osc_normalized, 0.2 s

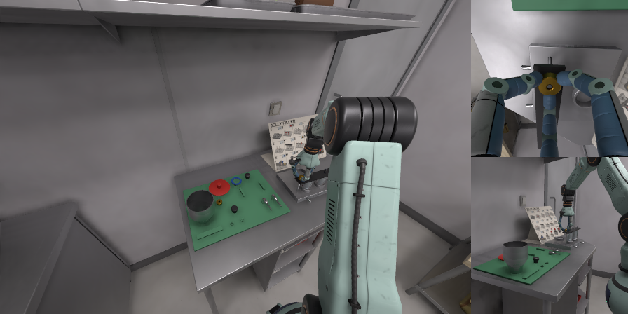R 366 -376 140, 0 0 -100, 79 -61 0, 23, tips 0 -19 146, 16 10 145, -17 10 145. Base. Camera 48 168 665, 70 -39 -60, -49 -87 0

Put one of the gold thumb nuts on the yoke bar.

[0.000, 0.000, 0.000, 0.000, 0.000, -0.149, 0.89, 0.000, 0.000, 0.000, 0.000, 0.000, 0.000, 0.000, 0.000, 0.000, 0.000, 0.000, 0.000]
